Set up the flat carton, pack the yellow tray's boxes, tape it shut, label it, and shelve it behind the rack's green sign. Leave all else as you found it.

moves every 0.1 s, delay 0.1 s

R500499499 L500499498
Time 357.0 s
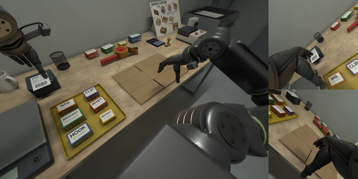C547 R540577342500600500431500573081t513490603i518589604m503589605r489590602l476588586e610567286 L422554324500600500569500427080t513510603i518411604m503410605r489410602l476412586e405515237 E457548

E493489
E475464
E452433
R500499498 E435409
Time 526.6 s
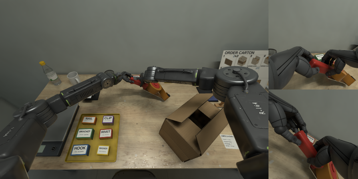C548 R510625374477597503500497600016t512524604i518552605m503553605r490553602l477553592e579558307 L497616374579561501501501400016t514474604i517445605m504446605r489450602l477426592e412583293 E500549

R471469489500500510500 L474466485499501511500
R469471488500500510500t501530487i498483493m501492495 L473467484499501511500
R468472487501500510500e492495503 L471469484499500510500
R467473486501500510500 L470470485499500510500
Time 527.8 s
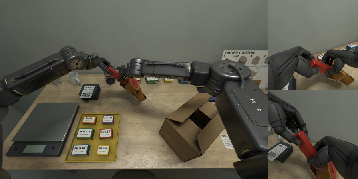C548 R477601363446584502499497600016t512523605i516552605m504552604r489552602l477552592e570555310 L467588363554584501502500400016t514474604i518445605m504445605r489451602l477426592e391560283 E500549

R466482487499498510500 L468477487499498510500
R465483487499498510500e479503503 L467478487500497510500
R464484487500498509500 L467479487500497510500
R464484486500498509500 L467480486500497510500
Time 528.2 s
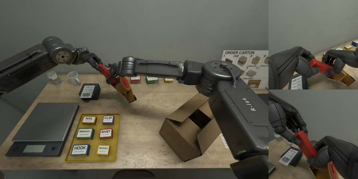C548 R464595359437578500497498600016t512523605i516552605m504552604r489552602l477552592e564556311 L456581359544590502505500400016t514474604i518445605m504445605r489451602l477426592e387556278 E500549

R464484486500498509500t503531487r500496499l500498499 L467481485499498510500
R464485487500497510500e476506501 L467482484499498510500
R468487488500498509500 L471484486499498508500
R474490490500498507500 L476486488499498507500t501476489m500511495
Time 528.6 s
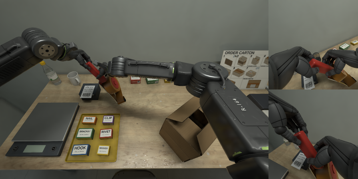C548 R452590355429571498494497600016t512523605i516552605m504552604r489552602l477551591e556558311 L445575355534594503508500400016t513473603i518445605m504445605r489451602l477426592e383552273 E500549

R484493493500499505500 L485490492t500479492i499514495m500510496r500501500
Lt500482493i499512496m500509496
L498497497500500501500
L501498498t501478491i499514495m500510496
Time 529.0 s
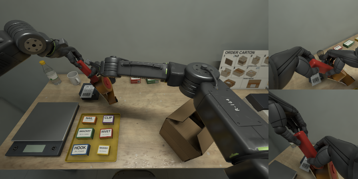C548 R445587353426567497493497600016t512523605i516552605m504552604r489552603l477551591e554559311 L439572352530595503509500400016t513474604i518445605m504445605r489451602l477426592e382551271 E500549

Lt501475489i499516494m500511495
Rt504531486m500494498 Lt501474489
B498499499
B490494493
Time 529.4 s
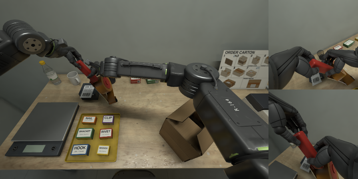C548 R445587353425567497493497600016t512523605i516552605m504552604r489552603l477551591e553559311 L439572352529596503509500400016t513474604i519445605m503445605r489451602l477426592e382551270 E500549

B478487483
B465481473
B455476466
B448473462
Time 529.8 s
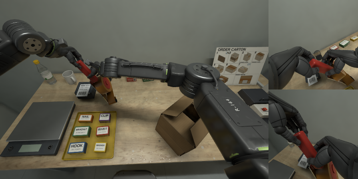C548 R446587352426567496493497600016t512523604i516552605m504552604r489552603l477551591e558558306 L440573351530595502509500400016t513474604i519445605m503445605r489451602l477426592e386551267 E500549

Rr501495498l500499500 B446471460
B449473462
B456476467
B465482474
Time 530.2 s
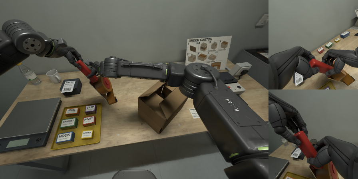C548 R445586353425566497493497600016t512523604i516552605m504552604r489552602l477551591e554559310 L439572352529596503509500400016t513473604i519445605m503445605r489451602l477426592e383551271 E500549

B477488483
hold
Rr500496499
hold
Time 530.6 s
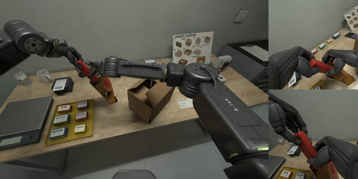C548 R445587354425566497493497600016t512523604i516552605m504552604r489552602l477551591e552559313 L439572353529596503509500400016t513473604i519445605m503445605r489451602l477426592e381551273 E500549

hold
hold
R506496495
hold
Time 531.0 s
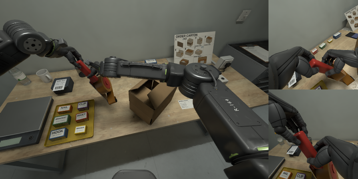C548 R445587353425567497493497600016t512523604i516552605m504552604r489552603l476552591e554559311 L439573352530596503509500400016t513473604i519445605m503445605r489451602l477426592e383551270 E500549

hold
hold
R503499497500499502500 L504498497500499502500
R507498492500499505500 L509496493500499505500
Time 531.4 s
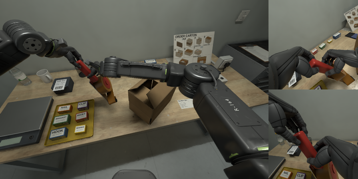C548 R445587353425567497493497600016t512523604i516552605m504552604r489552603l476552591e553559311 L439572352529596503509500400016t513473604i519445605m503445605r489451602l477426592e382551271 E500549

R512497487500498509500 L517493487499498509500e507490511
R516497484499497512500 L522492483499497512500t501478491i499515494
R517498482499496514500 L525493482499496514500t501484494i499512496m500509496r501500500e512477517
R517498482498496515500 L526494482499497515500t501481493i499514496m500510496e514463516
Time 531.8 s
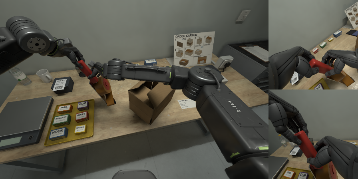C548 R448585349419559494490496599016t512523604i515552605m503552605r489552603l476551591e561564310 L444570349520598503512500401016t513474604i519445605m503445605r489451602l477426592e385547275 E500549

R516498482498496515500 L525494482498497515500t502477491i498515495m500511496e517448513
R514497482498496515500 L523495481498497515500t502474489i498516494m501511495r500501500e520441510
R513497484499497513500 L519496483498496513500e521447508
R511497487499497510500 L515497487499497510500i500517494e520458506
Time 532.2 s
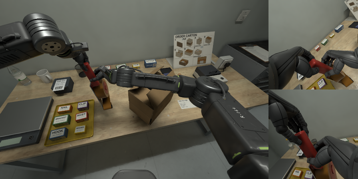C548 R452585344411544490487496599016t512523604i515552605m503552605r489552603l476551591e568573307 L451570343503600501515501401016t513474604i517445605m503445604r490451602l477426592e390530278 E500549

R508498492 L509499492499498506500
R504498496500499503500 L505499496500499503500t501482493i500513495m500509496r500499500
Lt501483494i499511496
Lt501480492i498513495m500510496
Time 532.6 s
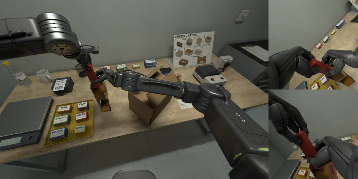C548 R454585341408538488485496599016t512523604i515552605m503552605r489552603l476551591e570576306 L453569341496600501518501402016t513474604i519445605m504445604r490451602l477426592e393524279 E500549

Ri502482493m500495498r500495498l499499500 Lt502477491i499514495r500501500
Lt503474489i499516494m500511495
R502499498499500500500t502517495i500491497m500497499r500497499
Rt499500500i496499500m501500500r501500500l501500500 L501500498r500499500
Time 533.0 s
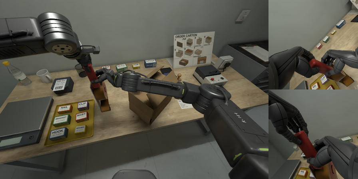C548 R454585341408538488485496599016t512523604i520552605m503552605r488552603l475551591e570576306 L453569341496600501518501402016t513474604i518445605m504445604r490451602l477426592e393524279 E500549

Rt499499500i496501500m500501500r501501500l501501500 Lt502477491i499514495m500510496
Rt500499500i498502500m500502500r500502500l500502500 Lt501483494i499511496m500509497
Rt501499500i499502500m500503500r500503500l500503500 Lt501482494i499512496
Ri499503500m500503500r500504500l500504500 Lt502478491i499514495m500510496r500501500
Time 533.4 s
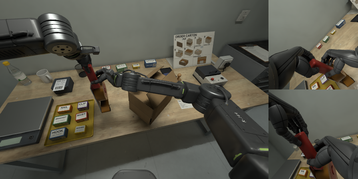C548 R454585341408538487485497599021t511520605i516554606m503554605r489553603l476552591e570576306 L453570341496600500518501402016t513474604i518445605m503445604r490451602l477426592e393524279 E500549

Rt501493499i500508499m500509500r500511500l499511500 Lt502475489i499516494m500511495
Rt501489499i501513499m500513500r501510500l500514501 Lt502474489
Rt501485500i502517500m500517501r501513500l501519500 Lt502473488i499518493m501512495r500501500
Rt500485500i502518500m500517500r501516500l499518498
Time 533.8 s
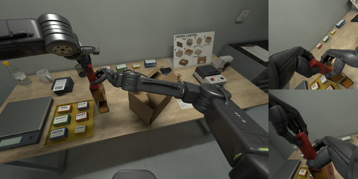C548 R454585341408538487485497599039t512513604i516564605m503564605r489563603l475565592e570576306 L453570341496600500518501402016t513474604i517445605m503446604r489451602l477426592e393524279 E500549

Rl501512498
Rt500494500r500510499
Ri500502500m500502500
hold
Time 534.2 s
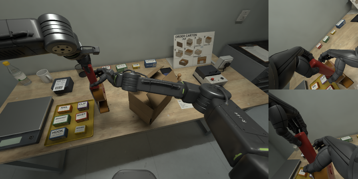C548 R454585341408538487485497599066t512500604i517579605m503578605r490578602l476580590e570576306 L453570341496600500518501402016t513474604i516445605m503446604r489452602l477426592e393524279 E500549

hold
hold
R501498498500501503500
R500498498499502506500
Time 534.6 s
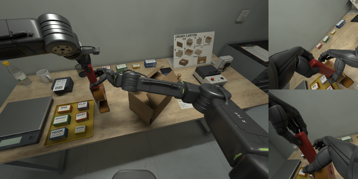C548 R454585341408538487485497599067t512500605i517579605m503579605r490580602l476580590e570577306 L453570341496600500518501402016t513474604i516445605m503446604r489452602l477426592e393524279 E500549

R498497497498504510500
R496497497498505512500
R495497498498506514500
R494497498497506515500
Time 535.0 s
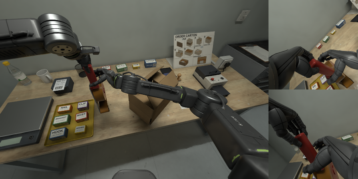C548 R453584341405528490489497599067t512500605i517579605m503579605r490580602l476580590e568586302 L453570341496600500518501402016t513474604i516445605m503446604r489452602l477426592e393524279 E500549

R494498499497507515500
R493498498497507514500
R492499499498508513500
R491499499499509511500e474530479
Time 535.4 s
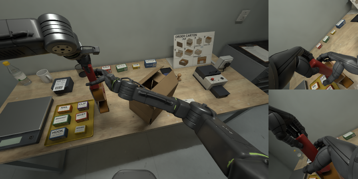C548 R450582341401512497497500600067t512500605i517579605m503579605r490580602l476580590e562598295 L453570341496600500518501402016t513474604i516445605m503446604r489452602l477426592e393524279 E500549

R490499499499512507500
R489499500500514504500 Lt501474489
R489498501501516501500
R489498502501516501500e468512485
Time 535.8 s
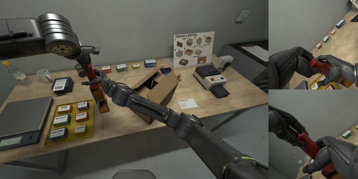C548 R446582342401505510510500600067t512500605i517579605m503579605r490580602l476580590e552606289 L453569341496600500518501402016t513474604i516445605m503446604r489452602l477426592e393524279 E500549

R491498501501514500500
R493498501500510500500e481500497
R496499500500506500500
hold
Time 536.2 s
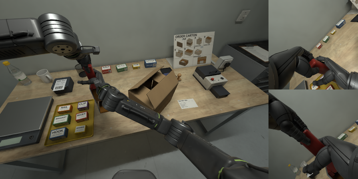C548 R443582344403505524524500597067t512500605i517579605m503579605r490580602l476580590e545607286 L453569341496600500518501402016t513474604i516445605m503446604r489452602l477426592e394524279 E500549

hold
hold
hold
Ri500488500m500489500r500487500l498497501
Ri501488501m499491502r498488501l498487504
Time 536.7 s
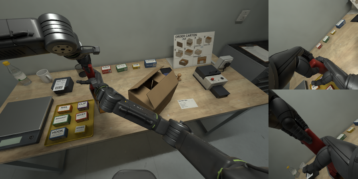C548 R443582344403505526526500597065t512500605i517577605m503577605r490577602l476579590e545607286 L453569341496600500518501402016t513474604i516445605m503446604r489452602l477426592e393524279 E500549

Ri502486500m499487498r497486500
Ri502486499m500487497r499487498l498487503
Ri501487498m501487497r500487498l500487501
Ri500487497m501488496r501488497l500487501
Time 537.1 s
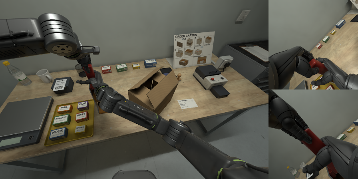C548 R443582344403505526526500597047t512500605i519558605m503560603r488559601l474563594e545607286 L453569341496600500518501402016t513474604i516445605m503446604r489452602l477426592e393524279 E500549

Ri499487496m501488495r501488496l501487500
Ri499488496m501489495r502488495l502488499
Ri499488495m500489494r502489495l504489498
Ri499489494m500490493r502489494l505490497
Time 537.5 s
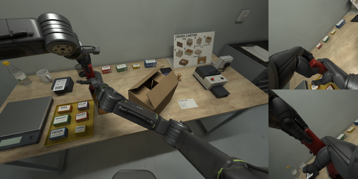C548 R443582344403505525525500597032t513500605i518543600m504546598r490545596l476548594e545607286 L453569341496600500518501402016t513474604i516445605m503446605r489452602l477426592e393524279 E500549

Ri498489494m500490493r501490493l506490497
Ri498490493m500491492r501490493l506491496
Ri498491492m500492492r501491492l505491495
Ri498494494m500492491r502492492l505491495
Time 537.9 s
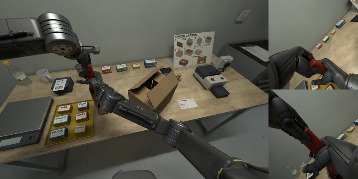C548 R443582344403505525525500597020t513500605i516530592m504535588r491532587l482537590e545607286 L453569341496600500518501402016t512474604i516446605m503445605r489451602l477426592e393524279 E500549

Rt502518500i500497496m501493491r501492491l499505501
Rt502523501i500497496m500494491r501493491l499505501
Rt503529498i500498496m500494491r501494491l499505501
Rt504532491i500498496m500495490r501495490l499505500
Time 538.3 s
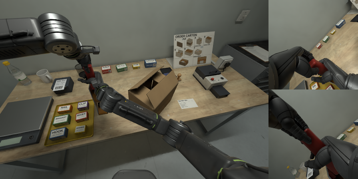C548 R443582344403505525525500597000t514520605i516526586m504527577r493524577l481539589e545607286 L453569341496600500518501402016t512474604i516446605m503445605r489451602l477426592e393524279 E500549

Rt505531488i500499497m500497492r500501497l499503500
Rt505530486i500497495m501497491r500497492l503495496
Rt505528484i500496494m501497491r500496490l504491494
Rt502527483i499495493m501497490r500496490l503492495
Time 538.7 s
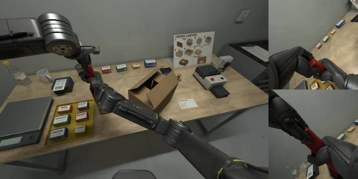C548 R443582344403505525525500597000t518532601i516530584m505524570r493522570l483536586e545607286 L453569341496600500518501402016t513474604i516445605m503445605r489451602l477426592e393524279 E500549

Rt501526484i499495493m500499493r500497490
Rt501524485i499494492m500500495r500497490
Ri499494491m500501495r501497490
hold
Rt501520488i499494491
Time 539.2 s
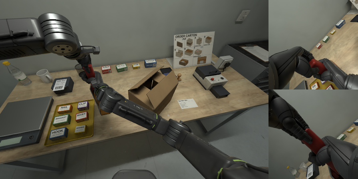C548 R443582344403505526526499597000t517538596i517531581m504525570r493521567l483533584e545607286 L453569341496600500518501402016t513474604i516445605m503445605r489451602l477426592e393524279 E500549

hold
Lt501480493i501514496m500510496
Lt500493498i501505499m500503499r500501500
Lt500501500i499500500m500499500r500499500
Lt500501500i499499500m500499500r500498500l500499500
Lt500502500i499498500m500499500r500497500l500498499
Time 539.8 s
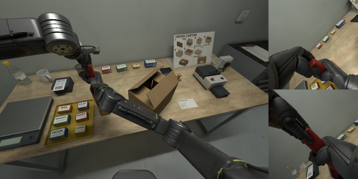C548 R443582344403505526526500597000t517539595i516532579m504525569r493521567l483533584e545608286 L453569341496600500518501402019t513476604i517444606m503443606r489451602l477426592e393524279 E500549

Lt500502500i500498499m500498499r500497500l500497499
Lt500507500i500495499m500495499r500496500l500495498
R501498499500500500500i500495491 Lt500512500i500488499m500490499r500486500l500491496
Lt500516500i500483500m500484500r500480500l500490495
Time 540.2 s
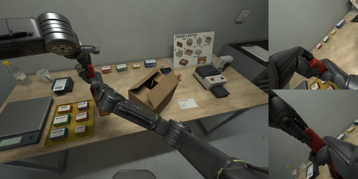C548 R443582344403504526526500597000t517539595i516532579m504525569r493521567l483532584e545608286 L453569341496600501518501402027t513480604i517440605m503440605r489447602l476422591e393524279 E500549

Lt500516500i501485500m500485500r500482500
Ri499495491 Li501492500r500488500l500494497
Rt500516491 Lm500496500r500493500l500496498
hold
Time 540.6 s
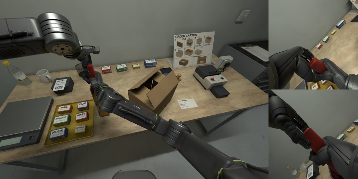C548 R443582344403504526526500597000t518541594i517533576m504526569r493521567l483532584e545608286 L453569341496600501518501402060t513496604i517424605m503424605r489427602l477414587e393524279 E500549

hold
Ll500501501
Ll500502501
Ll500503502
Ll500503502
L502497498l500503502
L501490500501500497500l500504502e500493495
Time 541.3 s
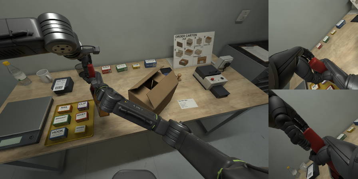C548 R443582344403504526526500597000t517542593i517533575m504526569r493521567l483532584e544608286 L453569341496600501518501402061t513498604i518424605m503423605r489424602l476415588e393524279 E500549

L499480501501500494500l500504502e498488489
L496472502502500490500l500504502e493487482
L492468500503500487500r500499500l500504501e488492478
L485472497504500485500
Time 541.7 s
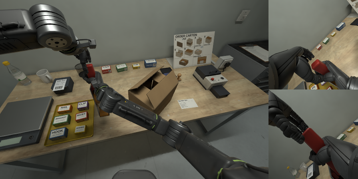C548 R443582344403504526526500597000t517542593i517533575m504526569r493521567l483532584e544608286 L453563342503600502518501402061t513498604i518424605m503423605r489424602l476420590e391520274 E500549

L479478493504500484500
L470483489503500484500l501501501
L464486488503500484500
L465490487503500486500
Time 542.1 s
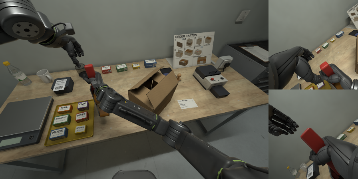C548 R443582344403504526526500597000t517542593i517533575m504526569r493521567l483532584e545608286 L445556341521598506518502402061t513498604i518424605m503423605r489423602l477422591e383527263 E500549

R502498498 L471495488503500490500l500499500
L483498491502500494500
L493499495
hold
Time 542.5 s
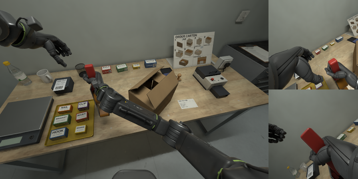C548 R443582344403504526526500597000t517542593i517533575m504526569r493521567l483532584e545608286 L437554338532594509518503402061t513498604i518424605m503423605r489423602l477423591e378534256 E500549

hold
hold
hold
hold
